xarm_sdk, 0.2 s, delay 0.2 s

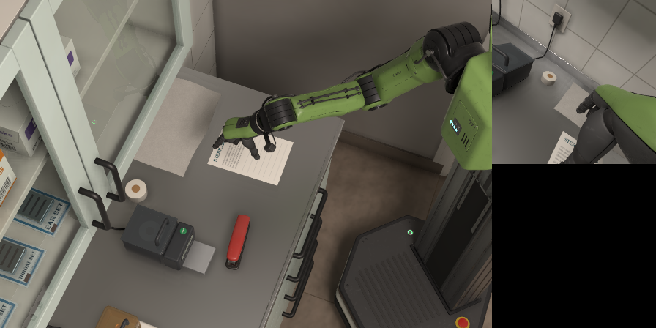R 530 -332 154, 5 4 -100, 77 -64 1, 69, tips 15 -10 124, 16 104 124, 6 44 74, -10 40 66. Camera 927 642 2065, -19 -43 -88, -92 40 0
arm.set_servo_cartesian([530.5, -331.6, 153.8, 179.2, -3.9, 50.2])
arm.set_gripper_position(613)
arm.move_thumb(15.1, -10.3, 123.6)
arm.move_index(15.5, 104.3, 124.2)
arm.move_middle(6.2, 43.6, 74.1)
arm.move_ring(-9.7, 39.9, 66.0)

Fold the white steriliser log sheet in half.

arm.set_servo_cartesian([466.3, -356.1, 91.8, 178.1, -5.1, 47.7])
arm.set_gripper_position(612)
arm.move_thumb(15.2, -10.7, 124.3)
arm.move_index(15.6, 104.3, 124.3)
arm.move_middle(6.0, 44.0, 74.4)
arm.move_ring(-9.6, 39.9, 66.5)
